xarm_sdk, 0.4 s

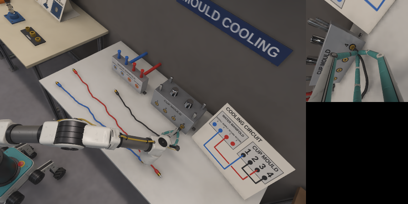R 652 -856 54, 87 -20 -45, -44 10 -90, 5, tips 0 -4 199, 7 7 200, -9 8 200. Base. Camera 63 -832 1030, 57 16 -81, 49 -85 18
arm.set_servo_cartesian([652.4, -855.9, 53.7, -116.5, -0.3, -103.0])
arm.set_gripper_position(23)
arm.move_thumb(0.0, -3.8, 199.5)
arm.move_index(7.3, 6.8, 200.3)
arm.move_middle(-9.3, 8.2, 200.3)
base.move(0.0, 0.0, 0.0)

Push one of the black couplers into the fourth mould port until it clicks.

arm.set_servo_cartesian([671.3, -860.1, 60.0, -116.2, -0.2, -103.1])
arm.set_gripper_position(0)
arm.move_thumb(0.0, 3.7, 196.9)
arm.move_index(-3.9, -2.5, 195.9)
arm.move_middle(2.3, -1.1, 196.0)
base.move(0.0, -0.1, 0.0)
